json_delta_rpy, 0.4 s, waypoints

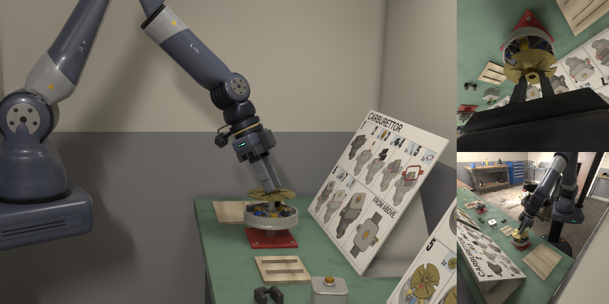R 484 -298 944, 23 -41 -88, 87 49 0, 28. Camera -357 -1246 1276, 59 78 -20, 80 -60 2

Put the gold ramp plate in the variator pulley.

{"arm": {"position": {"x": 0.8, "y": -0.3, "z": -5.2}, "grip": 0.17}}
